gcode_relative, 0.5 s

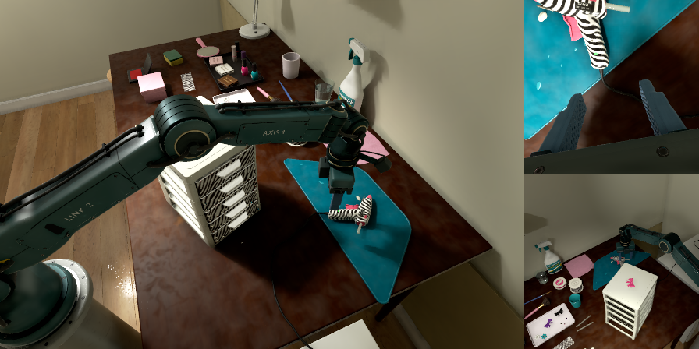R 473 -431 876, 0 0 -100, -95 -32 0, 58. Camera 3 -464 1463, 60 28 -75, 39 -92 -4

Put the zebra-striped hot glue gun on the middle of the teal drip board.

G91 G1 X-1.2 Y1.4 Z3.8 A0.0 B0.0 C0.0 S58.6
